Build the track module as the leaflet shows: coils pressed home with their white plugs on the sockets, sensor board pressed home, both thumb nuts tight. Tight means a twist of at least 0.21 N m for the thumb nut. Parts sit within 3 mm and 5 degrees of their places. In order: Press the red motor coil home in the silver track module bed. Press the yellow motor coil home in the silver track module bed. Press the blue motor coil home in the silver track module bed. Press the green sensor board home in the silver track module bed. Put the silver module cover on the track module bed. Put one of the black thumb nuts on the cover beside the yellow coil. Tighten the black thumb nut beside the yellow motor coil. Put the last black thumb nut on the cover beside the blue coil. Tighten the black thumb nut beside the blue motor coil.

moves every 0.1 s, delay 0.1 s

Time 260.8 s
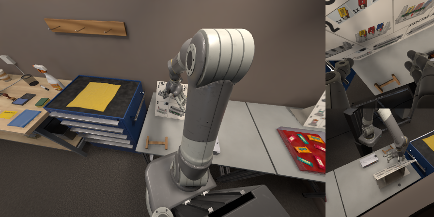C551 R520649390500600500577500436130t500422676i530575678m500575678r470623659e528528306

R497492503500493500500
R494484508500484500500
R491477512500476500500
R490473515500470500500
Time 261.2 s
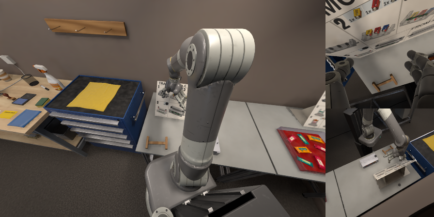C551 R519646391500600500584500446130t500422676i530575678m500575678r470623659e528528306

R488470516500466500500
R487469517500465500500
R487468518500465500500
R486468519500465500500
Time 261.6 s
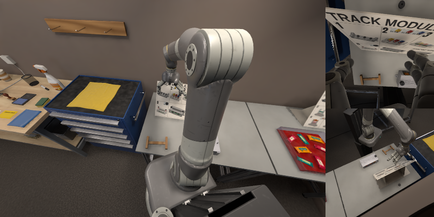C551 R514633398500600500600500493130t500422676i530575678m500575678r470623659e528529307

R486468518499465500500
R486468517499465500500
R485469516500466501500
R486470514500469501500
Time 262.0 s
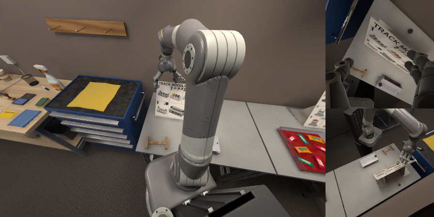C551 R508618406500600500589500546130t500422676i530575678m500575678r470623659e527530311

R489476511500475500500
R492483508500482500500
R496492504500491500500
hold
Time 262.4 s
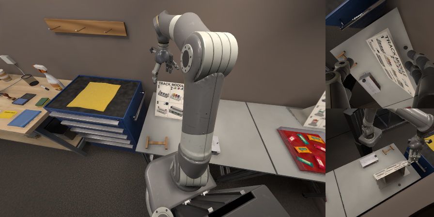C551 R502607411500600500564500577130t500422676i530575678m500575678r470623659e527532316

R500500500500500500500
hold
R501500501500499500500t500505500i500496500m500497500r500502498
R505500504500492500500t500513500i500489500m500489500
R510499507500484500500i500488500m500489500
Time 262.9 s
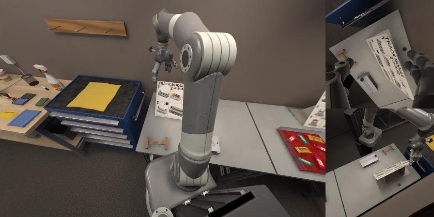C551 R502607412500600500562500578129t500423676i530574678m500575678r470623659e527533316

R514500511500476500500i500489500m500489500
R516500513500469500500t500505500i500488500m500489500e511506512
R517500513499466500500t500504500i500488500m500489500
R519500513500465500500t500506500i500488500m500489500
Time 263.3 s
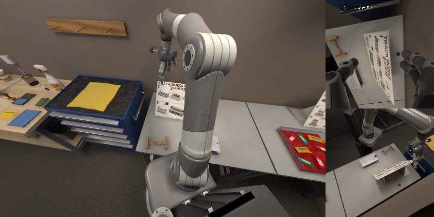C551 R508607416500600500530500595103t500434676i530560678m500561678r470622659e530534320

R519500513500464500500t500508500i500488500m500489500
R519499514500464499500t500510500i500488500m500488500
R518499515500464499500t500510500i500488500m500488500
R517499514500464500500t500510500i500488500m500488500
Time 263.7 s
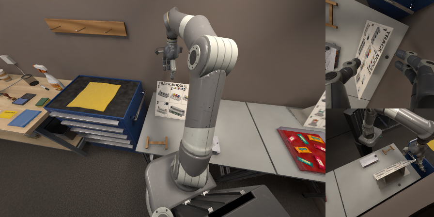C551 R516606422500600500476501597082t500441676i530545678m500547678r470622659e534538325

R517499514500464500500t500510500i500489500m500488500
R518500514500464500500t500511500i500495500m500494500
R518501514500464499500t500512500i500496500m500495500
R519500513501464499500t500512500
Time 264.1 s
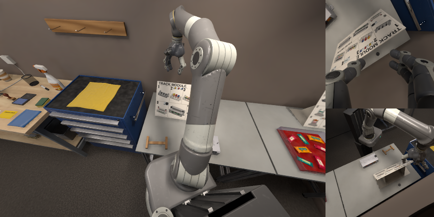C551 R524606429500600500428501569057t500453676i530532678m500533678r470622659e538542331

R518500513501463500500t500501500
R519500514500464500500t500506499i500495499m500494499r500501499e512513513
R518504515500464499500i500500499m500499500r500502498e512514514
R518507514500464499500t500506499i500497499m500497499r500502498
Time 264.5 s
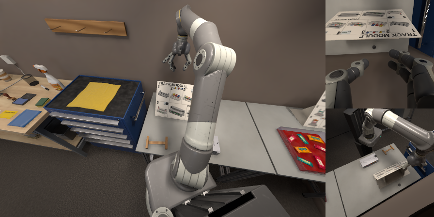C551 R532606435501600500402501520046t500461676i530529678m500530678r470622659e542547337

R516508512500466500500t500512497i500493498m500493498r500499501
R515511512501468500500t500501500i500501501m500501500r500503497
R516524512501476500500t500500501i500504501m500504501r500505496
R516538511500486500500
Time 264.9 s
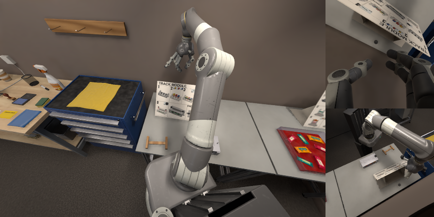C551 R539610440501600501406501467032t500470674i530525677m500525677r470621661e547552342

R510549508500493500500r500503497
R503554505
R499555501
R499555499e513509503
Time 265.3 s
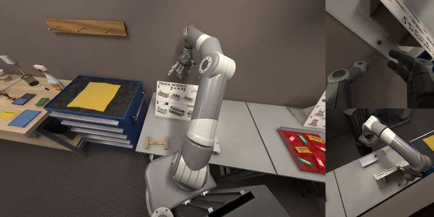C551 R544631444500600501411500454040t500467676i530530678m500530678r470624657e551558345

R499556499e513512505
R499556500e510514508
R499555500e509516509
R500552500501501500500
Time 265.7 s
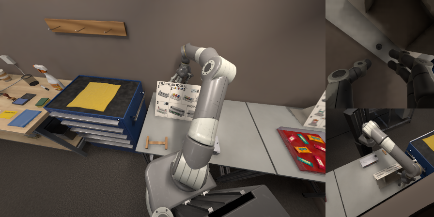C551 R544655444500600501411501454040t500467676i530530678m500530678r470625657e556563348

R501546500502503500500
R501538502503505500500
R501533503504507500500
R501527503504507500500
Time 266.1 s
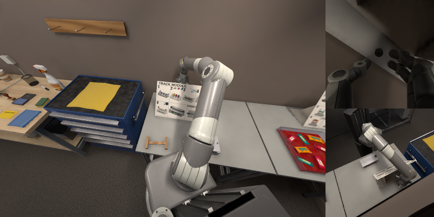C551 R544676444501600503409502458040t500467676i530530678m500530678r470625657e559570352

R500516501
R500504500
hold
hold
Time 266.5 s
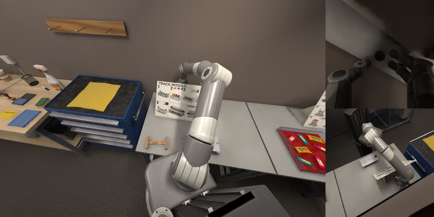C551 R544684445501600506407503464040t500467676i530530678m500530678r470625657e559573353

R500507500
R500514500
R499515500
R499513499
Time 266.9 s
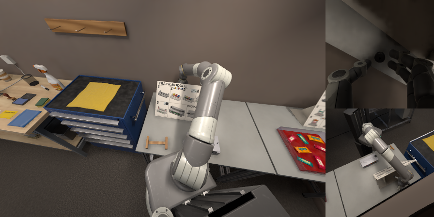C551 R544687445501600506407503464040t500467676i530530678m500530678r470625657e559574354

R499510499
R500506500
hold
R500501500
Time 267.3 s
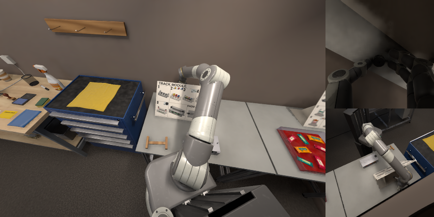C551 R544691445501600506407503464040t500467676i530530678m500530678r470625657e559576355

hold
R500500500
Rt500505500i500497500m500496500
Rt500512500i500489500m500488500
Rt500512500i500489500m500488500
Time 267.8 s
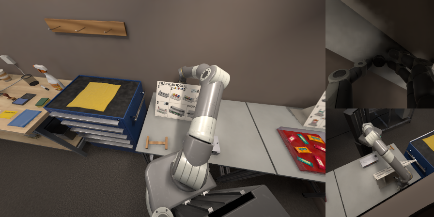C551 R544691445501600506407503464035t500470676i530529678m500528678r470625657e559576355

Rt500512500i500488500m500489500
Rt500503498i500499499m500497498r500499501
Rt500509496i500497498m500491496r500494505
Rt500515492i500493496m500485493r500493506
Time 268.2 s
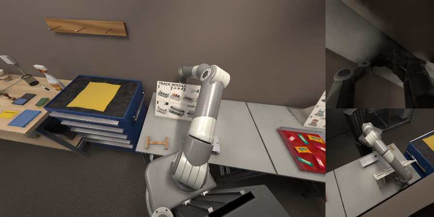C551 R544691445501600506407503464022t500477676i530518677m500523679r470624657e559576355

Rt500518492i500490496m500483493r500492506
Rt500518493i500490497m500480493r500492506
R500499500m500478492r500492506
R500498500t500515495i500497499m500478492r500492505
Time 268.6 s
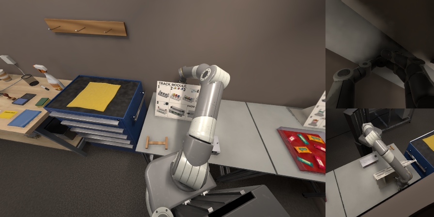C551 R544692445501600506407503464020t500481674i530510674m500524679r470614665e560576355

R500494499t500510496i500503501m500480493r500492505
R500490499r500492505
R500482500r500492505
R500475500499498500500t500511496r500492504
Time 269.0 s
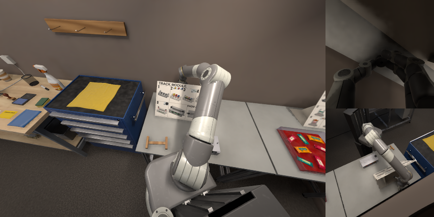C551 R544688445501600506407503464020t500480674i530511675m500524679r470604672e559575354

R499468499497495500500
R499463499497494500500t500512496i500499500r500495502e498490495
R499458498497494500500t500514495i500497499m500478492r500496502e498488493
R499453498498496500500t500516494i500496499m500476491e495485491
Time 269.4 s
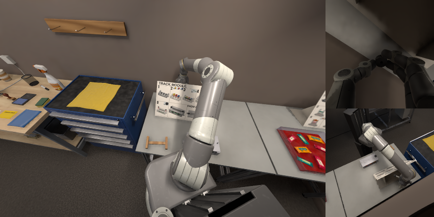C551 R544673444501600503410502457020t500481675i530511675m500524679r470597675e559570352

R499448500t500517493i500496498m500475490e492484491
R498444501t500518493i500495498m500474490e491484492
R499442500499500500500
R501442499
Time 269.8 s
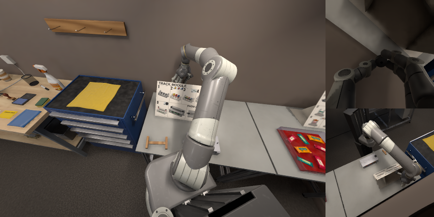C551 R543650444500600502411501455019t500481675i530511674m500524679r470594676e556562347

R501442500
R500442498
R503445491
R508451480
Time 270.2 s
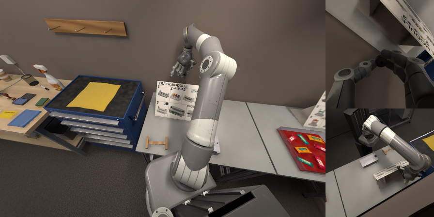C551 R544624443500600502411501455019t500481675i530511674m500524679r470594677e551556344

R516465465500503500500
R521480453500504500500e511465453
R522491447500504500500e509466448
R522498446500505500500
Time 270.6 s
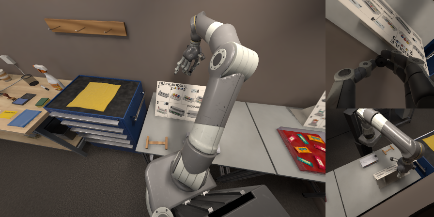C551 R551611427501600503409502458019t500481675i530511674m500524679r470594677e553544329

R522504446499505500500
R524509445499505500500
R525514447499505500500
R525519448499504500500
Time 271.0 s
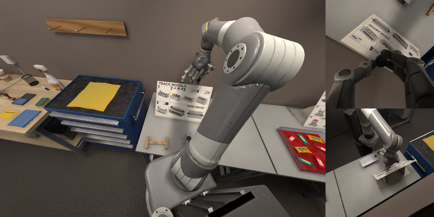C551 R561613403501600504406502465019t500481675i530511674m500524679r470594677e550531306

R523523450500504500500
R522525452500505500500
R521526452499505500500t500517493i500496499m500473489
R520526452499504500500
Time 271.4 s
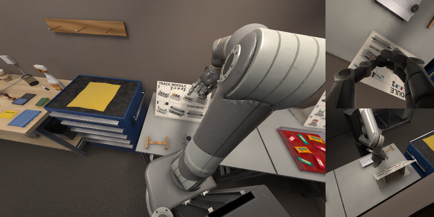C551 R571624381501600504404502472019t500481675i530511674m500524679r470594677e541525290

R521525452500504500500
R521524452500505500500
R521526451500505499500
R521527450500504499500
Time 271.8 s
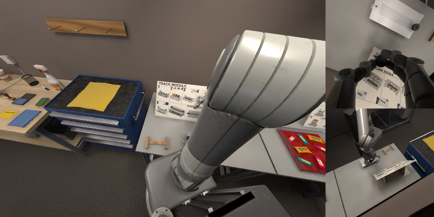C551 R580635359501600505402502478019t500481675i530511675m500524679r470594677e532523282

R520525449500504500500t500515494i500498499m500474490
R521524450500505500500t500517493i500496498m500473489
R520529454500505499500
R517536460500505499500
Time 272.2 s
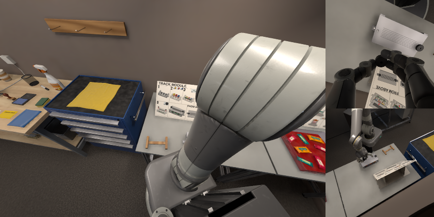C551 R590647337502600506401503485019t500481675i530511675m500524679r470594677e528523278

R512544470499504499500i500496499
R506547479499503500500
R503540489
R501529496500500499500
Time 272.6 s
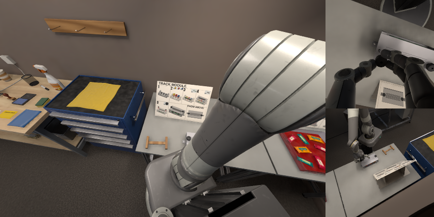C551 R594666325502600505400502491019t500481675i530511675m500524679r470594677e538524281

R500515500
R499505501
Rt500515494i500498499m500474489
Rt500510496i500501500m500477491r500499500
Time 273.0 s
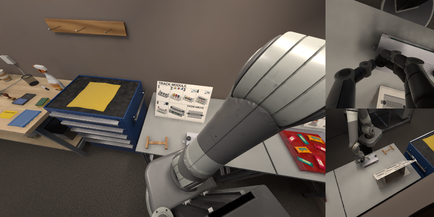C551 R594672324503600505401503490019t500481675i530511675m500524679r470594677e545525284

hold
R502500500502500504500e508501496
R504499500503500508500r500501500
R506500500504500509500
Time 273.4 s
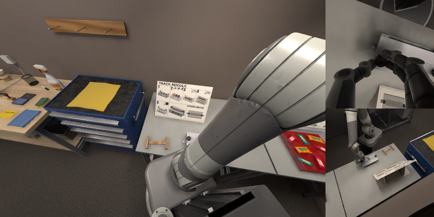C551 R595672324499600507400500491020t500480675i530511675m500523678r470593677e546525283

R505500501504500508500e519504494
hold
R501501499501500501500
R499503500
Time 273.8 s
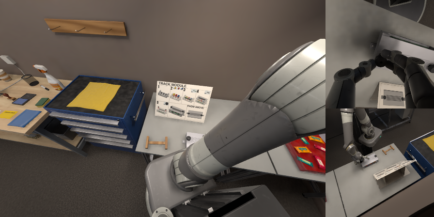C551 R596672325490599511401491490020t500480675i530511675m500523678r470594677e552527281

R500504500
R501504500
R500505500
R500506500
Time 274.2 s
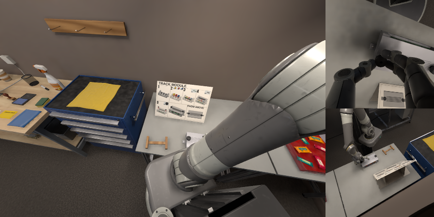C551 R596674325490599511401491490020t500480675i530511675m500523678r470594677e554527281

R500506500
R500504500
R500503500500503500500
R501501500500511500500t500512496
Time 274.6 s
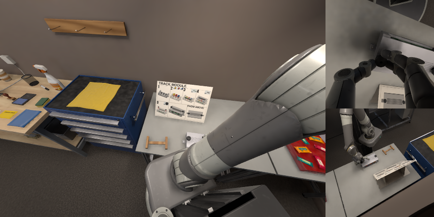C551 R596676325490599511401491491020t500480675i530511675m500523678r470594677e557528282

R502500499500520500500
R502500498498528499500t500514495i500499500m500475490
R502500499496532498500t500516494i500497499m500473489
R501500499495534498500t500517493i500496499m500472488
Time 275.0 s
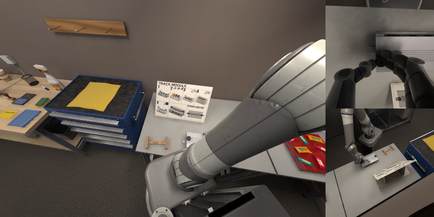C551 R596676324495599512403492525020t500480675i530511675m500523679r470594677e555527283

R501500499495534499500
R501500498495534500500
R501500498495535500500
R501500498495539501500
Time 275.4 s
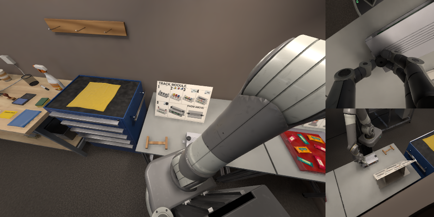C551 R597676324500600505429497571019t500480675i530511675m500523678r470594677e551527285

R501500497496542502500
R501500497497546501500
R500500496498549500500
R499500496499550500500
